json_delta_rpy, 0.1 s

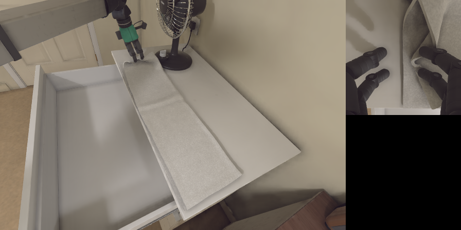R 741 -806 190, 0 -25 -97, -100 -3 1, 44, tips 19 -30 147, 18 30 147, -18 30 146, -18 -30 146. Camera 13 -608 602, 55 -37 -75, -43 -89 12

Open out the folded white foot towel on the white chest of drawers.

{"arm": {"position": {"x": -0.2, "y": -0.2, "z": 0.0}}}
